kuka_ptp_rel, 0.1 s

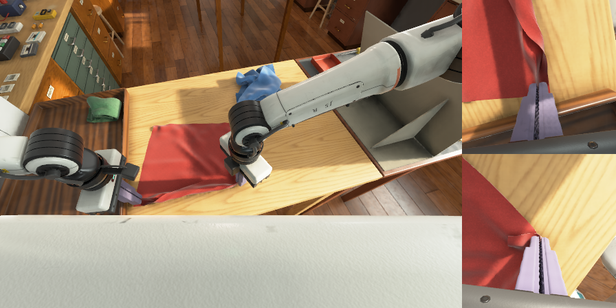R joints 96 14 -116 114 -95 66 153, 331 -29 22, 1 0 -100, -80 -59 -1, 2. L joints 94 71 -122 139 -111 71 -12, 275 268 19, 0 0 -100, -99 -11 0, 2. Torso joints 358. Base. Head 0 60. Camera 137 0 510, 50 0 -87, 0 -100 0

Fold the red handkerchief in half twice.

R: PTP_REL {A1 -0.20, A2 -0.25, A3 0.07, A4 -0.55, A5 0.40, A6 0.10, A7 -0.20}
R: GRIP(4.3)
L: PTP_REL {A1 -0.02, A2 -0.41, A3 0.07, A4 -0.33, A5 0.48, A6 0.12, A7 -0.07}
L: GRIP(3.4)
